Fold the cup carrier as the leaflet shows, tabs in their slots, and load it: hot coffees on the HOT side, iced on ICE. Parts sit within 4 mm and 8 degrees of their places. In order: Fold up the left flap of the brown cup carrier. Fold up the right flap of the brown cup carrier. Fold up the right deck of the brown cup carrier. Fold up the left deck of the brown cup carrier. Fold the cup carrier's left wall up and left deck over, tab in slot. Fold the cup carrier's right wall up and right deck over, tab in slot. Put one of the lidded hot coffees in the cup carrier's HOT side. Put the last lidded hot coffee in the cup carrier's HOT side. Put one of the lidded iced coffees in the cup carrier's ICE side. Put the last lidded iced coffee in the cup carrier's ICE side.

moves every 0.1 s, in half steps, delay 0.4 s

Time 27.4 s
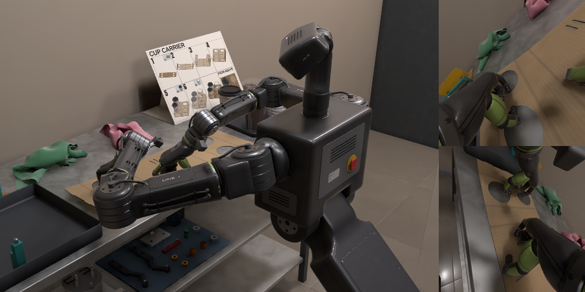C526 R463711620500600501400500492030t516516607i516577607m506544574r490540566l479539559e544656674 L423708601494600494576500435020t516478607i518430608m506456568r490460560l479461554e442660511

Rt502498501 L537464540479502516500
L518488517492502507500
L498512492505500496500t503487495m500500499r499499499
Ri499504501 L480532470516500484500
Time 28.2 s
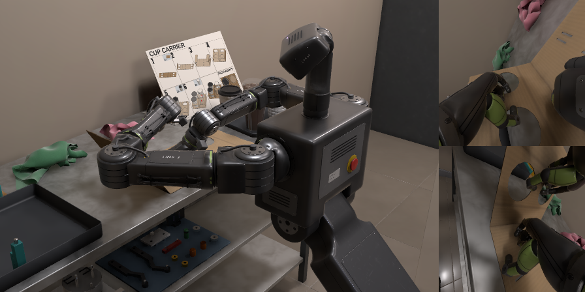C526 R463711620500600500400500492030t516516607i516577608m506544574r490540566l479539559e543656674 L430690610473591470576501435020t515477607i517430608m506455563r490458557l478459551e439652535

L502504497502500497500
hold
hold
Ri499502501 Lt502492498i501509497
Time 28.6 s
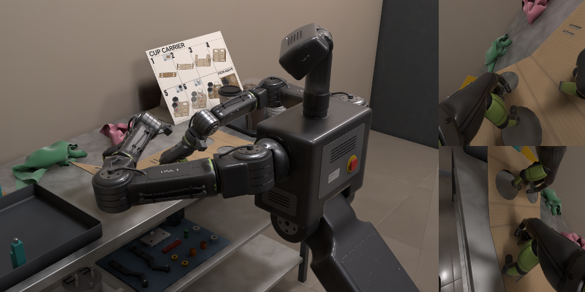C526 R463711620500600501400500492031t516516607i516578608m506544574r490540566l479539559e544656674 L425699604485597483576500435020t516477607i518430608m506455563r490458556l478459551e440658519

Lt500499500i500502500
Lt500502500i500498500
Lt500505501i500496500
Lt499509501i499491499m500500502r500501501l500501501
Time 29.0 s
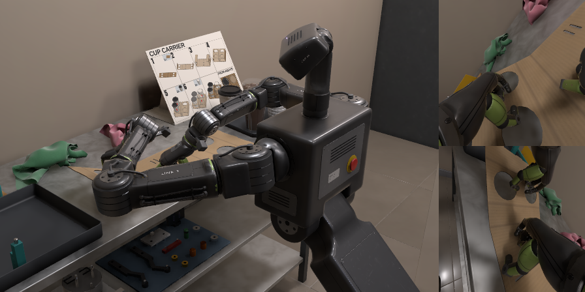C526 R463711620500600500400500492031t516516607i516578607m506544574r490540566l479539559e544656674 L425700603487598486576500435020t516477607i518430608m506455563r490458556l478459551e441658518

Lt499509504i498489504m500501506r501503503
Li498492504r500501506l501502505
Lm500500506r500501505l501501504
Ri500501501 L501486498500504500500i499500501m500500506r500500504
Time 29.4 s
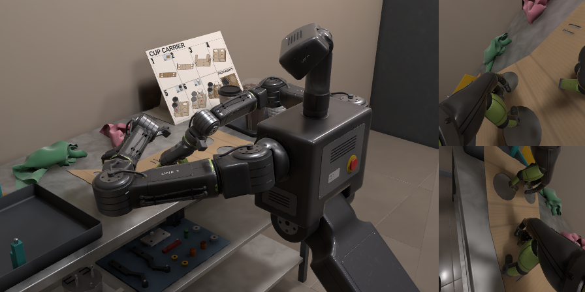C526 R463711620500600501400500492031t516516607i516578607m506544574r490540566l479539559e544656674 L425701603488598485576500435024t516480608i518427608m506455563r490458556l478459551e441658518

Rt502499500 L501462491503514499500l500500502
L501448482504524498500m500500503r500500502
L504460470505538496500r500500502l500500502
L506474462506548494500m500500501r500500502
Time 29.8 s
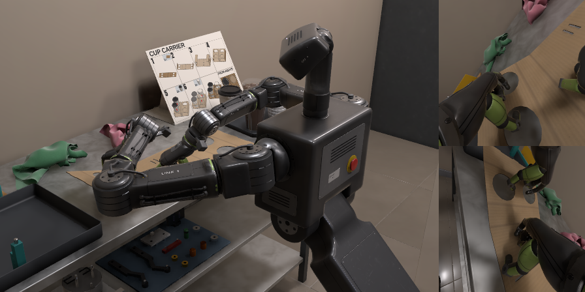C526 R463711620500600501400500492031t516516607i516578607m506544574r490540566l479539559e544656674 L425700603488598485576500435036t515488611i516418612m506456569r490460561l478461555e441658518

Ri499500501 L505482459507550492500r500500502l500500502e527488421
L503486460507550492500e528484433
L504490461507550492500
Rt501499500 L504494461507550492500l501500501
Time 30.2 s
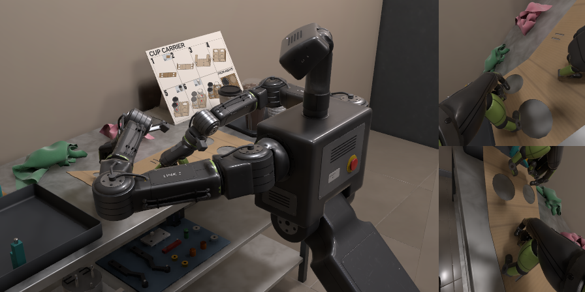C526 R463711620500600500400500492031t516516607i516579607m506544574r490540566l479539559e544656674 L425692598487599491559500419036t515488611i515418612m506456574r490460564l478461557e442655509

L503498463506550494500
L502500462506550494500
Rt501498501 L502500462507552492500
L503498463507552492500
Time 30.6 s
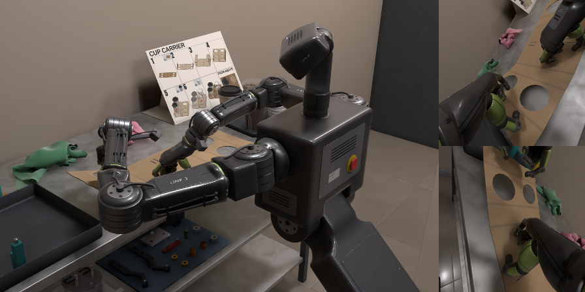C526 R463711620500600500400500492031t516516607i516579607m506544574r490540566l479539559e544656674 L427689589491600500524503403036t515488611i515418612m506456574r490460566l478461559e448653494

Ri499499501 L503498463506552494500
Ri500499501 L503500463506552494500
L502500464507552492500
L503500467506548494500
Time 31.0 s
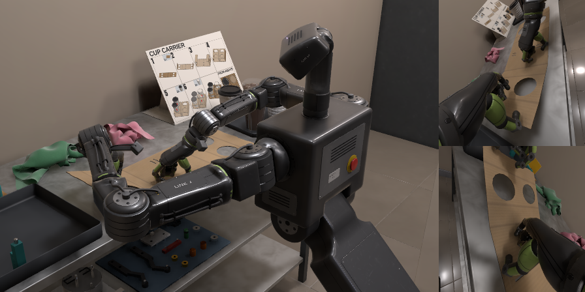C526 R463711620499600500400500492031t516516607i516578608m506544574r490540566l479539559e544656674 L427689581497600508486507401036t515488611i515418612m506456574r490460566l479461559e452653487

L504500470503542495500
Rt502499500 L501500478503532495500
L502500489502516497500
hold
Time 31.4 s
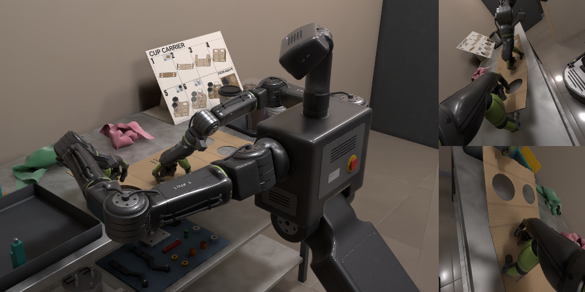C526 R463711620500600500400500492031t516516607i516578608m506544574r490540566l479539559e544656674 L428689574505599513454513412036t515488611i515418612m506456574r490460566l479461559e452654487

L502498501
Rt501500500
hold
hold
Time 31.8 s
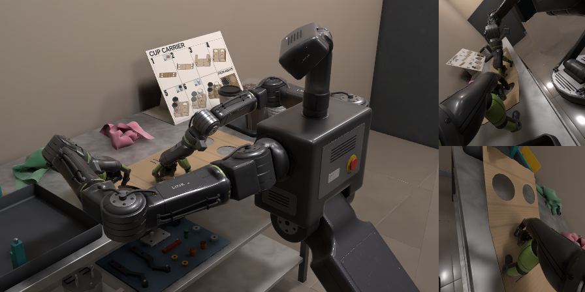C526 R463711620500600501400500492031t516516607i516578608m506544574r490540566l479539559e544656674 L428689568511598514436518425036t515488611i515418612m506456574r490460566l479461559e451655490

L499500502
L499500502499500502500
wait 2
L504526509497500501500t500498499i500501500
L510550519496502502500t500493499i501507499m500500499r500499499l500500499
Ri500499500 L521548531496502502500t501496496i501504495m500500501r500499500l500501500
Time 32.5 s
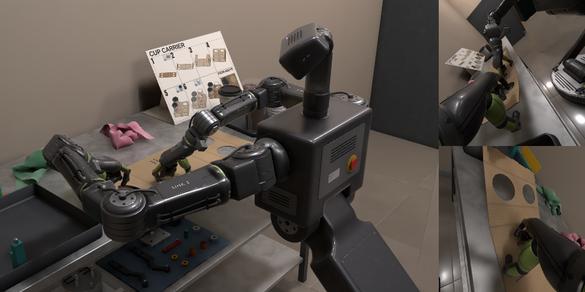C526 R463711620499600500400499492031t516516607i516578608m506544574r490540566l479539559e544656675 L428689569511599513436517425036t515488611i515418612m506456574r490460566l479461559e451655490

L532530537495500504500t500494500i501506499m500500499r500500499l500500499
L524518526489500510500t501488498i502511497m500500497r500500497l500500498e495496509
L510512511481500517500t500499499i500500499m500500499r500500501l500500501
L506510506476500521500t501494497i501504497m500500498r500500499l500500499
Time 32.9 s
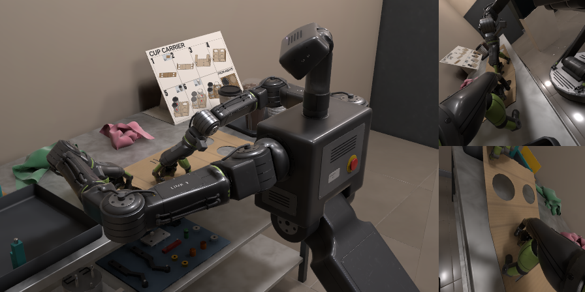C526 R463711620499600500400499492030t516516607i516578608m506544574r490540566l479539559e544656675 L430696571510599511435515426030t515484610i515422612m506456574r490460565l479461559e450656491

Ri500499501 L508514507473500523500t501493497i500503498m500500497r500500497l501500498
L506514506473500523500t501494499i500501500r500500497
L506514506473502523500t500498500i499498501m500500497r500500497l501499497
L508514507472502525500t500500501i499495502m500500497r500500497
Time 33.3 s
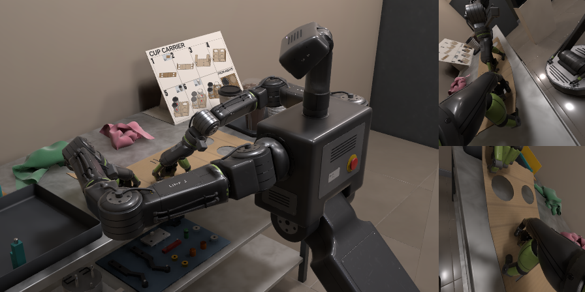C526 R463711620500600501400500492030t516516607i516578607m506544574r490540566l479539559e544656674 L433700575501600501435501424024t516481608i517429608m506456572r490460565l479461559e449656493

L508514507472500525500t500501501i499494502m500500497l500500498
L506516506472500525500t500502500i499495501r500499498l500499498
L504514505473500523500i499496501m500499500r500499500l500499500
Rt502499501 L504512505479500520500t500501499i499495501m500500502r500499501l500500501
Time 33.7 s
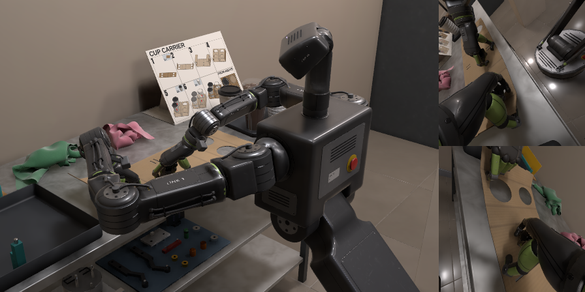C526 R463711620500600501400500492030t516516607i516578607m506544574r490540566l479539559e544656675 L432703574483597481436475427023t516481608i517429607m506456569r490460561l479460555e446656498

L505508507488500512500m500500503r499500502l500501502
L513502517501500498500t500500499m500501503r499500503l500501502e497498510
Rt502499500 L522498526513500486500t500500499m500500503l500501502e499498502
L527498529520500482500r500500502l501500502
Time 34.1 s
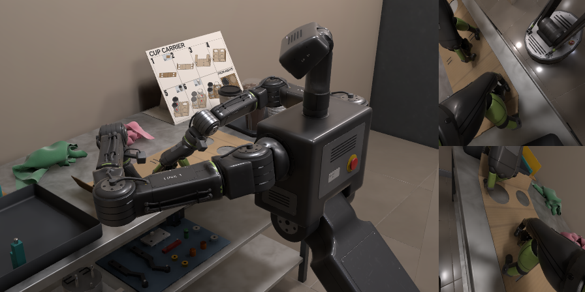C526 R463711620500600500400500492030t516516607i516578607m506544574r490540566l479539559e544656674 L433706575468587463443451434027t516484609i516427608m506456567r490459560l479459554e444656505

L529498530524500479500m500500502r500500502
L527500529525502477500t499495499i500503499m500500501r500500501
L523504525526500478500t500492499i501507499m500500497r500500498l500500498
L517508522526500478500t500491498i501507498
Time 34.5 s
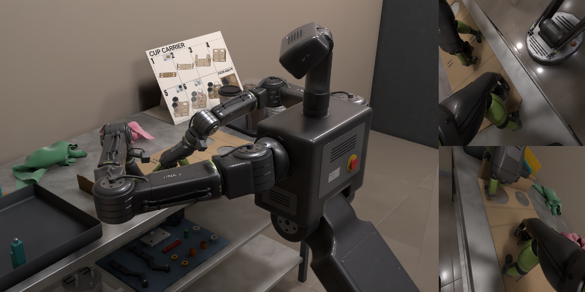C526 R463711620500600500400500492030t516516607i516578608m506544574r490540566l479539559e544656674 L436707578471590467441456432031t516485608i516422609m506456570r490459562l478461556e443656507

L515512518525500477500t500499499i500497500m500500503r500500502l500500502
L511518513520500482500t500502499i499494500r500500502l501501503
L507520508514500487500m500500505r500500502
L504514505508500493500t501503500r500500502l500500502
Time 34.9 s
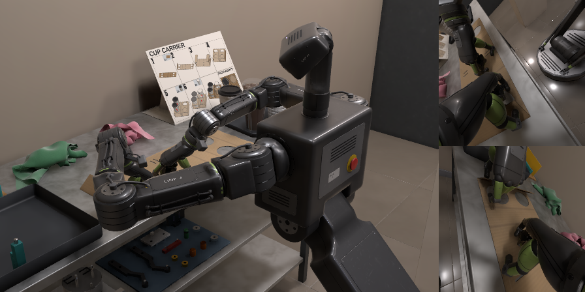C526 R463711620500600501400500492030t516516607i516578608m506544574r490540566l479539559e544656674 L442708585487598486435481426027t516484608i516427608m506456570r490459563l479460556e444658504

L502508501t500502500l500500501
L498490496
L489468487
Rt501499501 L477452473
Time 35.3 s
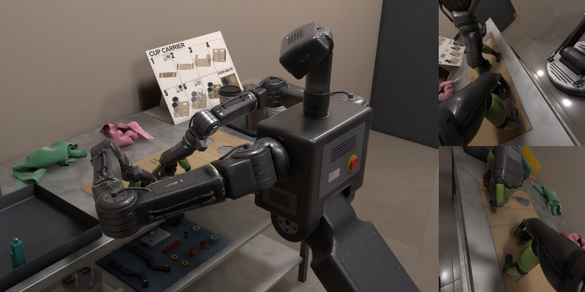C526 R463711620500600501400500492030t516516607i516578608m506544574r490540566l479539559e544656674 L444710588498600499434499425030t516484607i516422608m506456574r490459564l479461559e446661501

R507512504 L467450462
R511488518498506499500i499500501 L469442466
R520462537498512499500 L478434474t500499500
R533460563499522502500 L497428494500496500500e498476499
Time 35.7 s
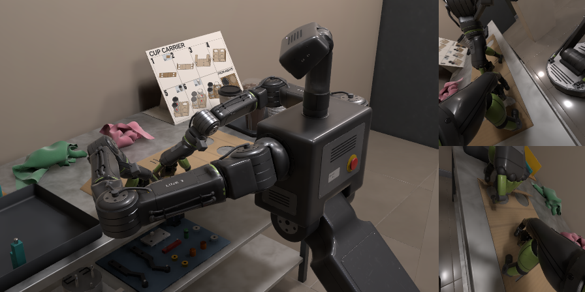C526 R463711620500600500400500492030t516516607i516578607m506544574r490540566l479539559e544656674 L442706586499600500434499425031t516485607i516422608m506456574r490459566l479461560e446660500

R545480582502530501500t499500499i500500499 L514432515500492500500
R548494593500534500500 L537466544498484499500
R547498594500534500500e564490533 L552506570498474499500
R547498594500532500500 L559524581500472500500e486508536
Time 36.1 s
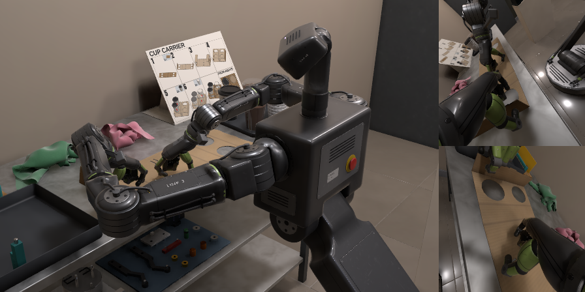C526 R466707625500600500400500498031t517515608i516578609m506544574r490540566l479539559e546654677 L436693579499600500434500425030t516484607i516422608m506456574r490459566l479461560e447656496

R548494593500532500500 L560526579502472501500e486500540
R548494593501534498500 L562524580502470501500
R551500592501534498500 L562528580502470501500
R550496594500534500500 L561528582502470501500
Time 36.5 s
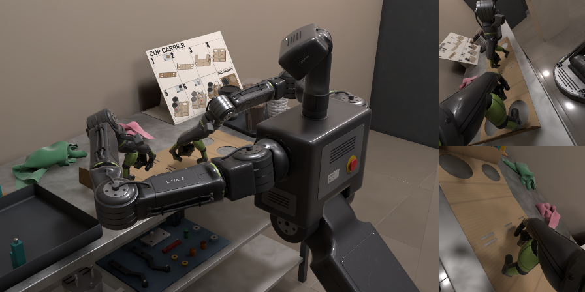C526 R476706646500600500403500524030t516516607i516578608m506544574r490540566l479539559e561653685 L444689591500600499446499416030t516484607i516422608m506456574r490459566l479461560e445655500

R549496591500532500500 L562528580502470501500
R544496583500530500500 L562526580502472501500
R539498572501526498500 L561526582502472501500
R522498541501516498500 L559526581502470501500
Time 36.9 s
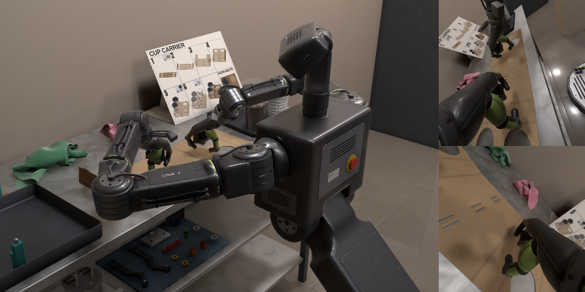C526 R486705666500600500412500548030t516516607i516578608m506544574r490540566l479539559e575652689 L457695608500600499466499406030t516484607i516422608m506456574r490459566l479461560e442656511

R507498511 L557526577502470501500
L554524571502472501500e513512593
R501498498 L546518559502478501500
L528508535502486501500
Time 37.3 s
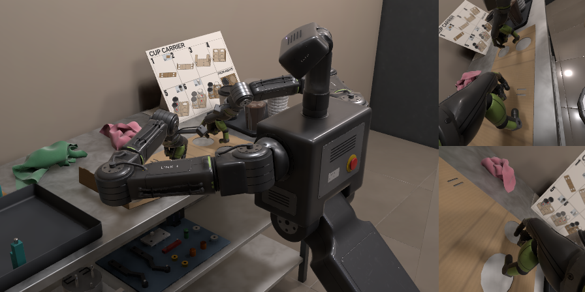C526 R495705683500600500424500565030t516516607i516578608m506544574r490540566l479539559e587652691 L470701626500600499487499401030t516484607i516422608m506456574r490459566l479461560e440659529

L510502511
hold
hold
hold
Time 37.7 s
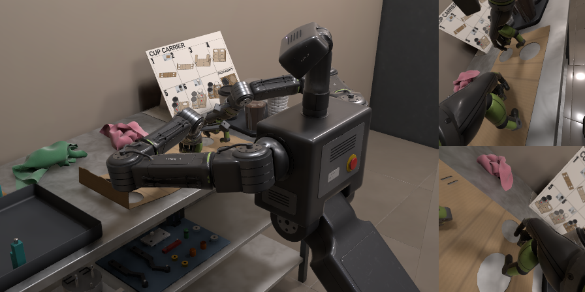C526 R495705684500600500425500566030t516516607i516578608m506544574r490540566l479539559e587652691 L481705641499600500506500400030t516484607i516422608m506456574r490459566l479461560e442662550

hold
R499498497 L500498496
R498498496
hold
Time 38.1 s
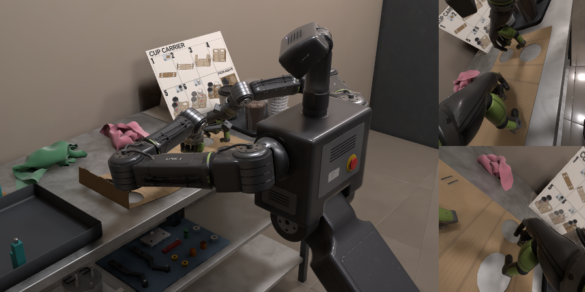C526 R495705684500600500425500566030t516516607i516578608m506544574r490540566l479539559e587652691 L481706642499600500507500400030t516484607i516422608m506456574r490459566l479461560e443662552

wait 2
R501516498501500503500t499497504i499504505 L501504498
R500532500502498504500 L501508498
R500534500t499497504e498512499 L501506498
R501524498502500501500
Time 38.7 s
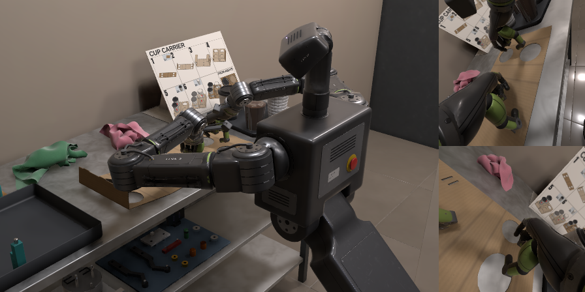C526 R495705684500600500425500566030t516516607i516578608m506544574r490540566l479539559e587652691 L481706641499600500507500400030t516484607i516422608m506456574r490459566l479461560e443662551

R502512497
hold
Rt501499501
Rt502499502
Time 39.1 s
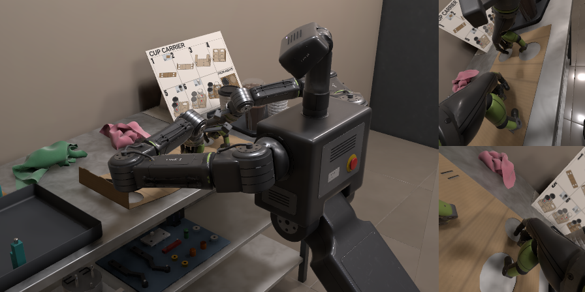C526 R495711684499600501424499565035t515513611i515581612m506544574r490540566l479539559e587655691 L481707641499600500507500400030t516484607i516422608m506456574r490459566l479461560e443663551

Rt502505497i501495496
hold
R503512499i501495496
Rt501505499i500496499
Rt501505500i501495500
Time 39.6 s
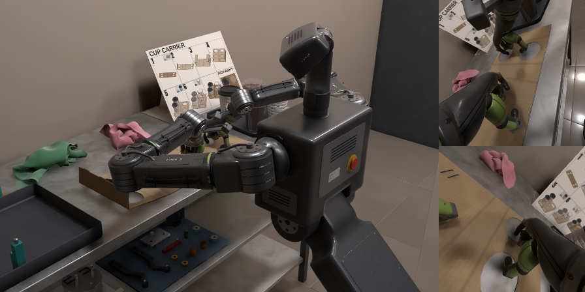C526 R495711684498600501424498565035t514513610i515582612m506544574r490540566l479539559e587655691 L481707641499600500507500400030t516484607i516422608m506456574r490459566l479461560e443663551

Ri500495500
Ri501495500
Rt501502500i501495500
Ri501495500
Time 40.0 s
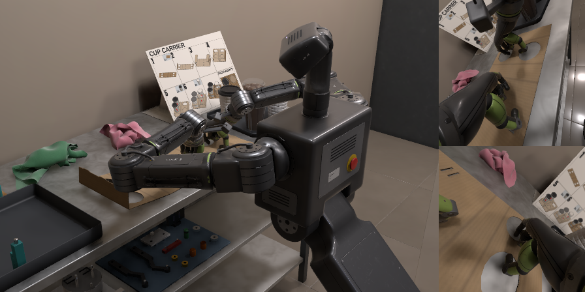C526 R495712684499600501424498565028t516518606i516576608m506544574r490540566l479539559e587655691 L481707641499600500507500400030t516484607i516422608m506456574r490459566l479461560e443663551

Rt501499500i499500500
Rt500503499i500496498m500500499r500500499
R502504497t500508498i501491497m500500497r500500497l500500498
Rt501512497i502487495
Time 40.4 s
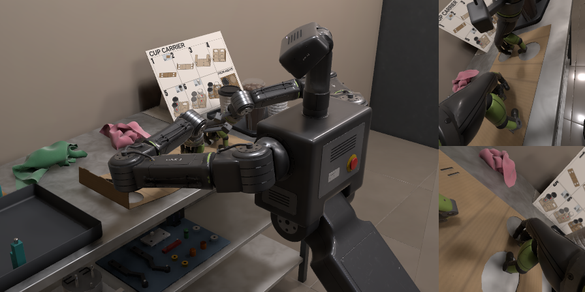C526 R495712684499600501424498565021t516521606i517571607m506544574r490540566l479539559e587655691 L481707641499600500507500400030t516484607i516422608m506456574r490459566l479461560e443663551

Rm500500497r500500497l501500497
Rt502513496i503485494m500500497r500500497
R503504495500502500500t501513496m500500497r500500497l501501498 L500500496
R509500480501506498500m500500497r500500497l500500498 L502502480500506500500
R518496462500510496500 L505504464500512500500
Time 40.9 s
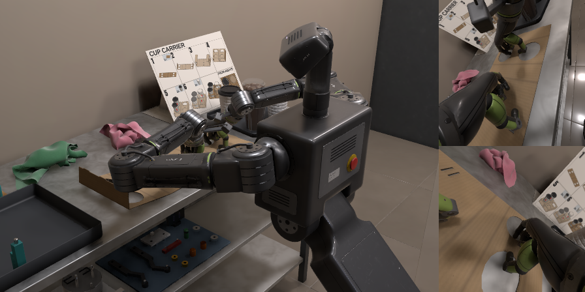C526 R495712684499600501424498565020t516522606i517570607m506544572r490540564l479539557e587655691 L481707641499600500507500400030t516484607i516422608m506456574r490459566l479461560e443663551

R518492453501512494500m500500497r500500497l500500498 L506502462500512500500
R517488454502510497500 L505502468500510500500
R512490472501506498500m500500497r500501498l500501498 L503514483
R503492490501502498500 L500524496
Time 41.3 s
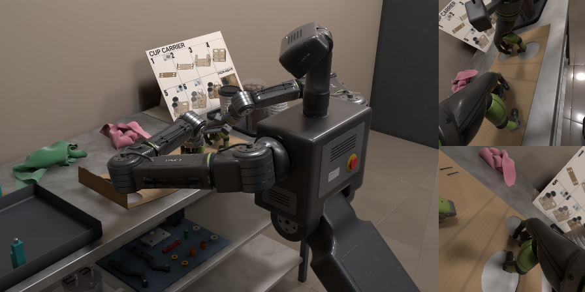C526 R496712683499600501425498567020t516522606i518570608m506544568r490540561l479540555e587655691 L481707640499600500505500400030t516484607i516422608m506456574r490459566l479461560e442663550

R498480496506500494500 L500526500
R493464492512500488500m500501498r499501499l500501499 L501520498
R486448485516500481500e441458491 L500518496e501508498
R476438477520500477500e424446484 L499518497498500499500
